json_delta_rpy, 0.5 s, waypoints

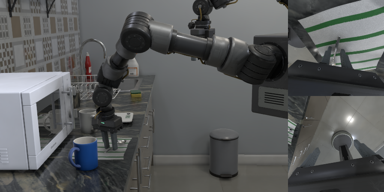R 454 53 321, 0 0 -100, 0 -100 0, 110. L 525 509 16, 4 -14 -99, 96 27 0, 29. Camera -552 1252 482, 74 -63 -21, -65 -76 -3

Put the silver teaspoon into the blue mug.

{"right": {"position": {"x": -0.2, "y": -0.1, "z": 0.1}}, "left": {"position": {"x": -0.5, "y": -0.7, "z": 0.0}, "grip": 0.00}}
